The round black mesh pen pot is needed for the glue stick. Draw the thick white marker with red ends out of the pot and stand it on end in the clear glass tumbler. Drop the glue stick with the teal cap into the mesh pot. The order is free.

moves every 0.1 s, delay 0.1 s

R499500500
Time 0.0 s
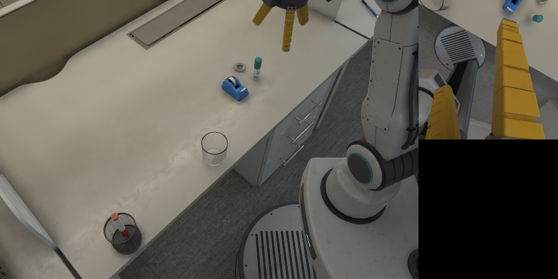C556 R546641425500600500500500600101e572568366

R495502496
R489504489500500500495
R480507481
R471510474500500500490
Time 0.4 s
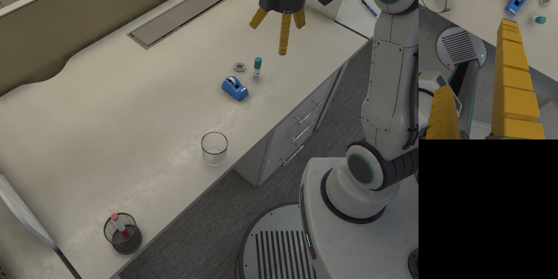C556 R541643421500600500500500600098e571567363

R466512468
R464513466500500500495
R463513466
R463513466500500500495
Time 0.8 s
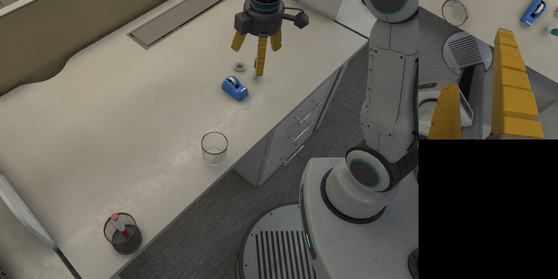C556 R525649406500600500500500600087e566567358

R463514466
R463514466500500500495
R464514466
R464514466500500500495
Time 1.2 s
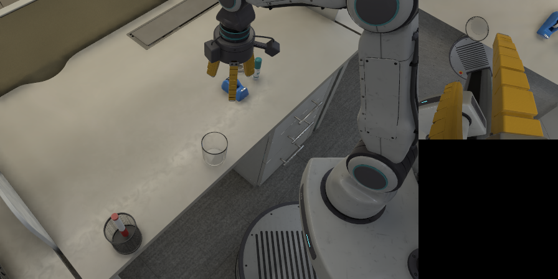C556 R510655391500600500500500600079e559568355

R463514466
R462514466500500501495
R463513466
R463513466500500500495
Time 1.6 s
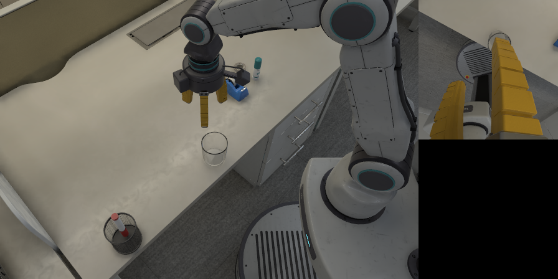C556 R493661376500600500500500600071e548572352

R463514466
R463514466500500501494
R463514466
R463514466500500501494
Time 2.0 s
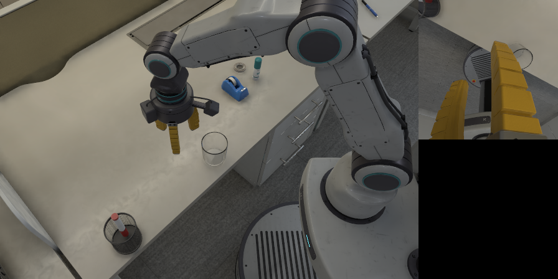C556 R477667361500600500500500600063e536578347

R463514466
R463513466500500500497
R463514467
R464517467
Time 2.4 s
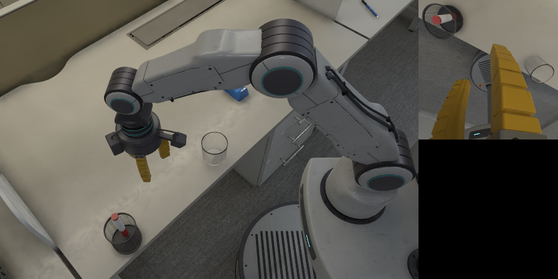C556 R461673345501600500500500600057e523590341

R466520468
R467524470
R471529474
R477534479
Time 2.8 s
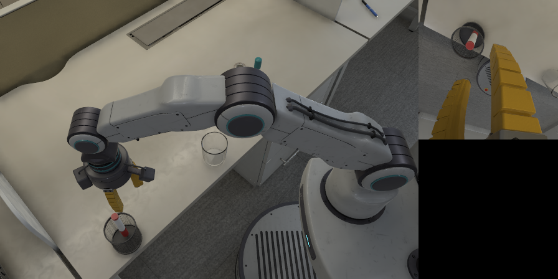C556 R447684332501600500500500600057e510607334

R485531487
R493525494
R497515499
hold
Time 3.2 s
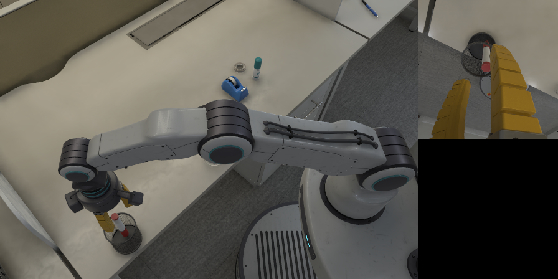C556 R442695328501600500500500600057e506617332

hold
hold
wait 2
R501499502
hold
